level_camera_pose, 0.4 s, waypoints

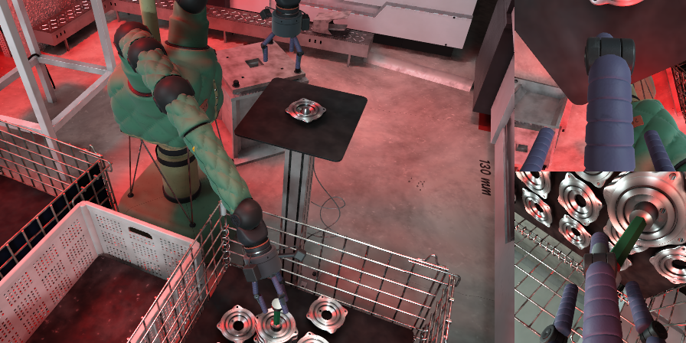R 55 1020 623, 32 80 -51, -43 60 68, 56. L 84 693 1241, 0 100 0, -39 0 -92, 102. Camera 1696, 0 68 74, 100 0 0
R514755406532580449457560568056 L521673560500600500461500408102

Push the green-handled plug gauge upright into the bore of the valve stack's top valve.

R511734411532580450458560568056
